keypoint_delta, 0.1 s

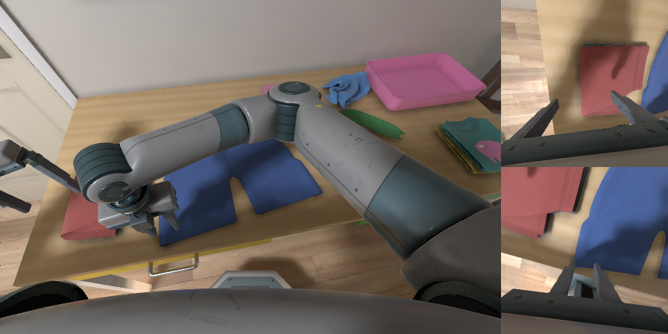R -210 535 169, 0 100 0, 94 0 33, 44. L -510 515 241, 20 98 -6, 93 -17 32, 128. Base. Head 0 57. Camera 1361, 0 84 54, 100 0 0

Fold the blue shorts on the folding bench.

R500500500 L520519514509493503514503494 B500500500
